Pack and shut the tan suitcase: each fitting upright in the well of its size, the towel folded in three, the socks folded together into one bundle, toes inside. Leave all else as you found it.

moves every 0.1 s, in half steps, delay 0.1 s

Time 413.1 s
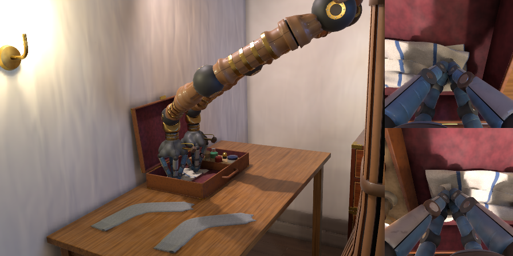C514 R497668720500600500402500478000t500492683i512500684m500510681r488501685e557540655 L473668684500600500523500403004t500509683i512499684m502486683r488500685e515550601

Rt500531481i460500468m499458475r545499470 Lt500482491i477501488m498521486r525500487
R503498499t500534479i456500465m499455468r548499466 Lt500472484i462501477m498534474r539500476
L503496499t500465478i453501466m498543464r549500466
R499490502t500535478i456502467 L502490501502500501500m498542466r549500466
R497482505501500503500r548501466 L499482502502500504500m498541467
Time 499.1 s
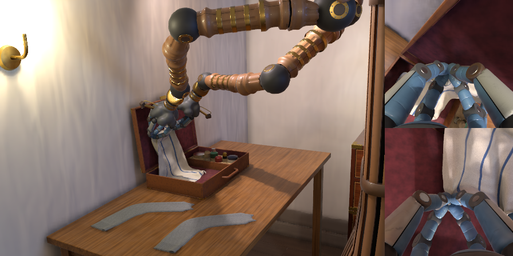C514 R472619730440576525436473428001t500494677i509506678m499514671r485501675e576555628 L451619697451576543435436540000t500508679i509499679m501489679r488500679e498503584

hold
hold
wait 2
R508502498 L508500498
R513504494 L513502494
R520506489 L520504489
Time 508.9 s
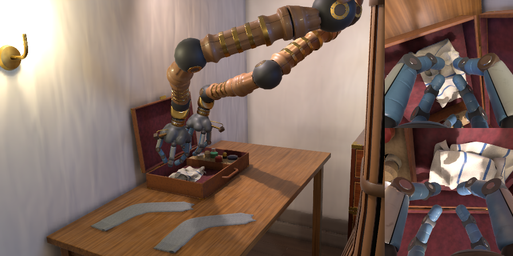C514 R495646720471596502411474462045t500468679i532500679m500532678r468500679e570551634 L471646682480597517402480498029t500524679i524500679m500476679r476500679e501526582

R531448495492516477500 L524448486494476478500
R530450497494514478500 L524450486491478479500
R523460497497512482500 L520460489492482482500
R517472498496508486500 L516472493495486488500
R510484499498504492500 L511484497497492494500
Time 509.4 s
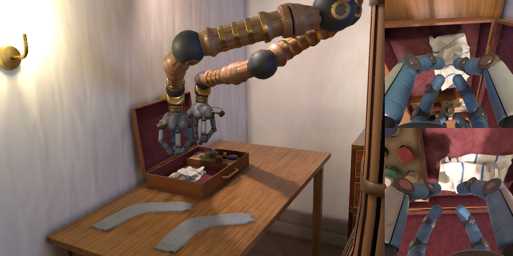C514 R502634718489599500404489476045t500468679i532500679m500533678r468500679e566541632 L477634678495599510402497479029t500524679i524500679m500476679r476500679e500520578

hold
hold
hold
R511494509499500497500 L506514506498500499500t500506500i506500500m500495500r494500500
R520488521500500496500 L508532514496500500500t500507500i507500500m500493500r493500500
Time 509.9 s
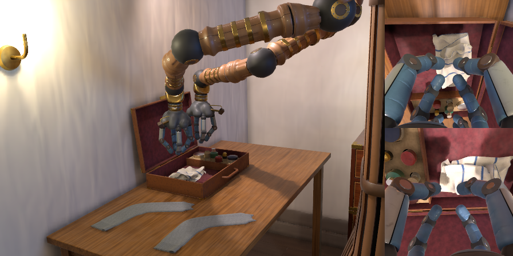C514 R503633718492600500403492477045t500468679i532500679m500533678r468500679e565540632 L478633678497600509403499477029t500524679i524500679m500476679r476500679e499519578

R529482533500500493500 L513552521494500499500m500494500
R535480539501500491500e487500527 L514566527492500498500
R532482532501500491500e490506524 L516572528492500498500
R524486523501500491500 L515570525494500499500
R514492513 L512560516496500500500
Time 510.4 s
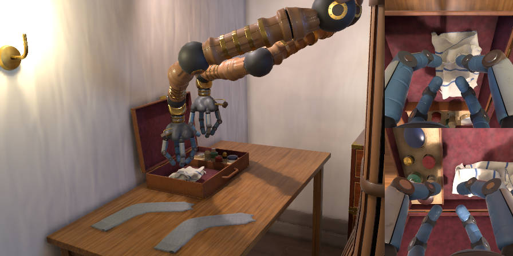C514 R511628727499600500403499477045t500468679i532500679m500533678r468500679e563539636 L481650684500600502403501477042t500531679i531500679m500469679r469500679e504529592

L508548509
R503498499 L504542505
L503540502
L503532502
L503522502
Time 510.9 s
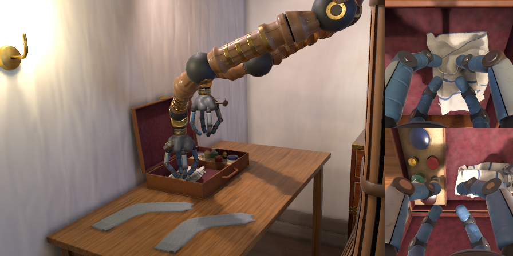C514 R512628727500600500403500476045t500468679i532500679m500533678r468500679e562539637 L482664686501600500403501477042t500531679i531500679m500469679r469500679e509539600

L504510500
hold
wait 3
R503498499
hold
hold
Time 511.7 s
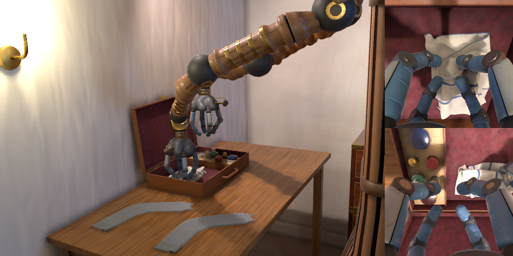C514 R512628727500600500403500476045t500468679i532500679m500533678r468500679e562539637 L482666686500600500403500477042t500531679i531500679m500469679r469500679e510541601

L503500502t500497500i498500500m500503500r502500500
L505502503t500495500i495500500m500505500r505500500
L505502503t500495500m500505500
L505500503t500495500i495500500m500505500r505500500
L505498503t500495500i495500500m500505500r505500500
L505498503t500495500i495500500m500505500r505500500
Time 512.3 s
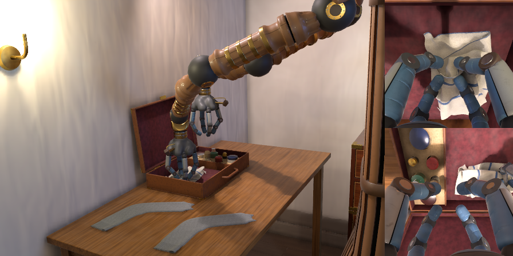C514 R512628727500600500403500477045t500468679i532500679m500533678r468500679e562539637 L483667687500600500403500477031t500525679i526500679m500474679r474500679e511541602

Lt500495500i495500500m500506500r505500500
L503498502t500495500i495500500m500506500r505500500
L505498503t500495500i495500500m500506500r505500500
L505498503t500495500i494500500m500506500r506500500
L505498503t500495500i494500500m500506500r506500500
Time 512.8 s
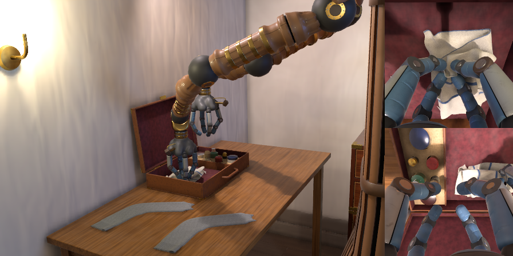C514 R512628727500600500403500477045t500468679i532500679m500533678r468500679e562539637 L483667687500600500403500477015t500517679i519500679m500482679r481500679e511541603

Lt500495499i494500499m500507499r506500499
Lt500494500i494500500m500507499r507500499
Lt500494500i494500500m500508499r507500499
Lt500493499i493500499m499509500r506500498
L503496499t500498498i491500500m499511499r504501498
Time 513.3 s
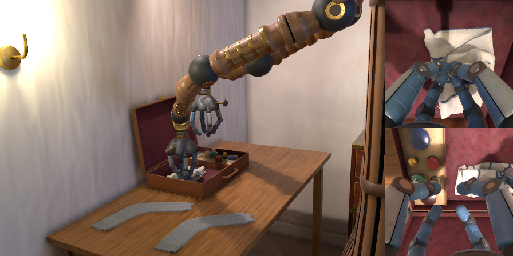C514 R512628727500600500403500477045t500468679i532500679m500533678r468500679e562539637 L484667688500600500403500477006t500512681i512500681m501487682r485499681e511541603

L501492494499500502500i490500499m499511497
L500490488496500502500t500491496i490500495m500512494r511501495
L498486480496500502500t500484493i482499487m501520488r519500490
L496484472494500503500t500478488i475499480m501528481r527500483
L496488467491500504500t500479487i474500480m501529480r528502482
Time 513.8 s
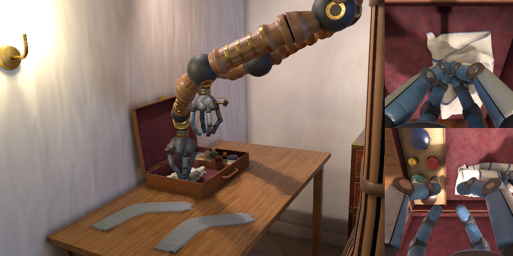C514 R512628727500600500403500477045t500468679i532500679m500533678r468500679e562539637 L483665685499600499403499477000t500511681i509500682m499491683r486498681e510539601

L495494469490500506500t500480488i474501482m501530481
L496498475493500505500
L497498482495500504500
L501498491m501530481
L504498498498500499500
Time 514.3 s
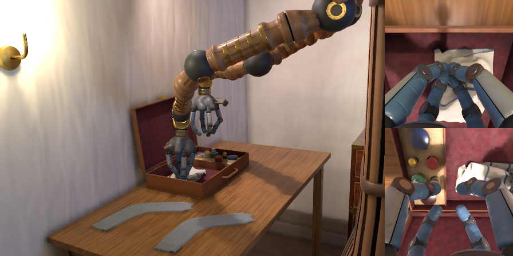C514 R512628727500600500403500477045t500468679i532500679m500533678r468500679e562539637 L481664678494600492403493477000t500509680i509499681m499490683r487497681e508536598

L503498499498500499500
hold
hold
hold
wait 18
R500512488499504502500 L503500499504500498500
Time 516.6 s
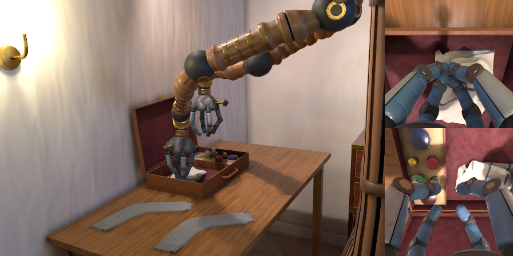C514 R512628727500600500403500477045t500468679i532500679m500533678r468500679e562539637 L481664677495599491403493477000t500509680i509499681m499490683r487497681e508536599

R496528475499508502500 L503500499509500496500
R493544461499510502500 L502500497514500492500
R490556453497514501500 L500500496518500489500
R488562449497516501500 L498500496517500491500
R488560449496514502500 L499500497511500493500
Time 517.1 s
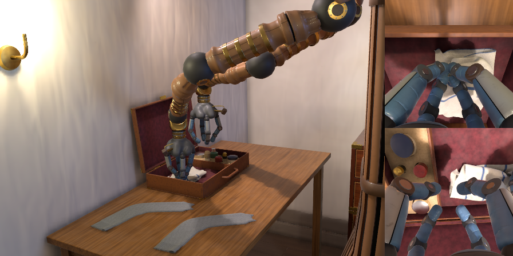C514 R509638719500600499401499485045t500468679i532500679m500533678r468500679e565541634 L481665677501600501403501477000t500509680i509499681m499490683r487497681e507538592

R490560450496514502500e514522496
R490558453498514503500e516526496 L503498502503500499500
R493552461498510503500
R496546472496508502500
R497540485
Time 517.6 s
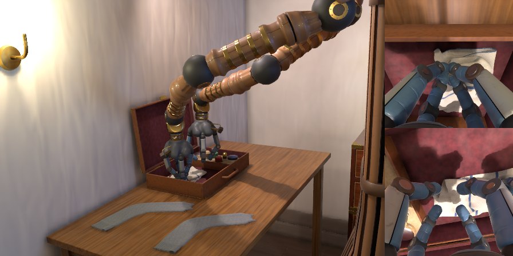C514 R506654706498600497400498498045t500468679i532500679m500533678r468500679e569547632 L480665677504600507403505478000t500509680i509499681m499490683r487497681e507540588

R500538493
R502540497499500502500
R501538498498500503500
R501528498
R503520499
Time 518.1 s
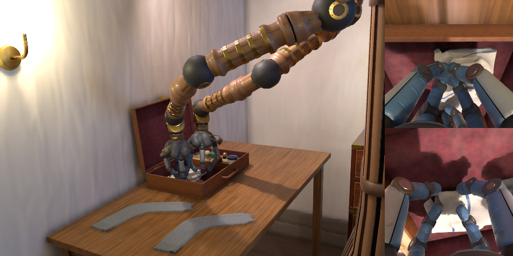C514 R505666703497600495400497500045t500468679i532500679m500533678r468500679e570551635 L480665677504600507403505477000t500509680i509499681m499490683r487497681e507540588

R503510499
hold
hold
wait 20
R502500501t500502500i499500500m500499500r501500500
R501502503t500505500i496500500m500496500r504500500
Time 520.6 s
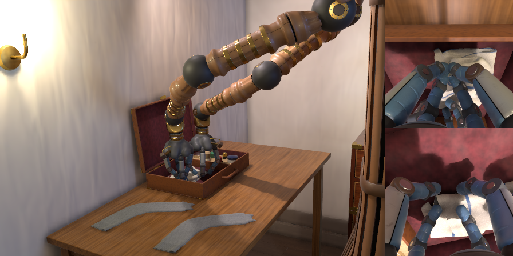C514 R505669703496600495400496500045t500468679i532500679m500533678r468500679e570552636 L480665677504600507403505477000t500509680i509499681m499490683r487497681e507540588

Ri496500500
R501500503t500505500i495500500m500496500r505500500
Rt500505500i495500500m500496500r505500500
R499498502t500505500i495500500m500496500r505500500
Rt500505500i495500500m500496500r505500500
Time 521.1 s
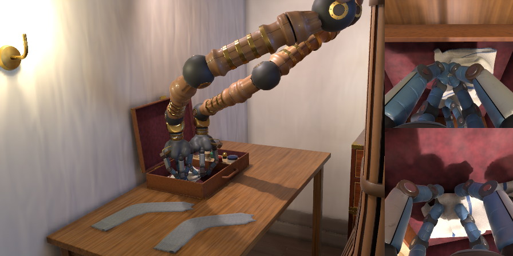C514 R504670703496600495400496500033t500475679i527500679m500528679r473500679e570552637 L480665677504600507403505477000t500509680i509499681m499490683r487497681e507540588

R501498503t500505500i495500500m500495500r505500500
Rt500505500i495500500m500495500r505500500
R501498503t500505500i495500500m500495500r505500500
Rt500505500i495500500m500495500r505500500
R501498503t500505500i494500500m500495500r506500500
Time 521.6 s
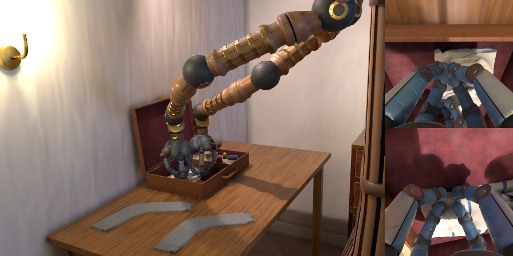C514 R503669704496600495400496500019t500483679i520500679m500521679r480500679e569552637 L480665677504600507403505477000t500509680i509499681m499490683r487497681e507540588

Rt500505500i494500500m500495500r506500500
Rt500505500i494500500m500494500r506500500
Rt500506499i494500499m500494499r507500499
Rt500507499i493500499m500494499r508499498
R504496505500498500500t500507499i492500500m500494499r506499498
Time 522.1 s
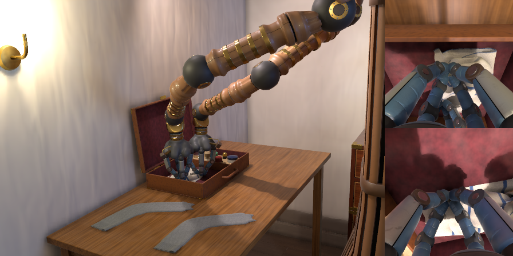C514 R503669704496600495400496500006t500489680i513500680m500514679r485501681e569552638 L480665677504600507403505477000t500509680i509499681m499490683r487497681e507540588

R505490507500494500500t500509499i491499500m500494499r504498497e498508511
R508486514500490500500t500504498i490499498m500493500 L504498500497500501500
R510486519500488500500t500503497m501491501 L504500498496500502500
R509492521500486500500m501490499 L504500498496500502500
R509496524502484501500t500511496i487500494m501490493r509499496 L504500498496500502500
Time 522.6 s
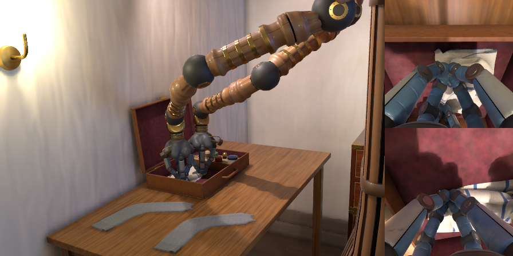C514 R504667707497600495400496493002t500490682i511500684m499511683r486501680e569553638 L481665676503600505403504477000t500509680i509499681m499490683r487497681e507540588

R511498525502484501500t500517492i478500488m501482486r517500490 L505500496495500504500
R511498525502486501500t500523488i470500482m501475481r524500485 L505500496495500504500
R510498519502488501500t500522487i468499480m501473481r524500484 L504500498495500504500
R508498514502492501500t500521488i468498481m501473482r524499485 L504500498496500502500
R505498507500496500500
